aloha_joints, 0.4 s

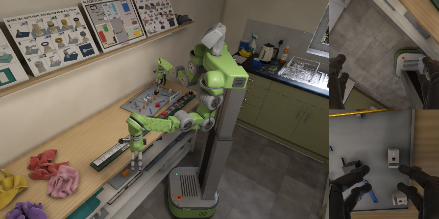R joints 65 28 45 16 145 109 -153, 317 -698 938, 0 1 -100, -60 -80 -1, 48, tips 18 -32 147, 18 32 146, -18 32 146, -18 -32 146. L joints 29 3 96 19 73 -162 133, 480 420 1147, 0 0 -100, 0 -100 0, 126, tips 18 74 147, 18 -74 147, -18 -74 147, -18 74 147. Torso joints 809. Base. Camera 411 1206 2068, -6 -80 -60, -100 4 5
[0.513, 0.055, 1.673, 0.325, 1.268, -2.831, 2.325, 1.00, 0.018, 0.074, 0.147, 0.018, -0.074, 0.147, -0.018, -0.074, 0.147, -0.018, 0.074, 0.147, 1.134, 0.489, 0.789, 0.272, 2.539, 1.896, -2.672, 0.38, 0.018, -0.032, 0.147, 0.018, 0.032, 0.146, -0.018, 0.032, 0.146, -0.018, -0.032, 0.146, 0.809, 0.000, 0.000, 0.000]

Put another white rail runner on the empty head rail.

[0.513, 0.065, 1.685, 0.304, 1.268, -2.832, 2.326, 1.00, 0.018, 0.074, 0.147, 0.018, -0.074, 0.147, -0.018, -0.074, 0.147, -0.018, 0.074, 0.147, 1.161, 0.606, 0.633, 0.279, 2.566, 1.835, -2.670, 0.39, 0.018, -0.032, 0.147, 0.018, 0.032, 0.146, -0.018, 0.031, 0.147, -0.018, -0.031, 0.146, 0.805, 0.000, 0.000, 0.000]
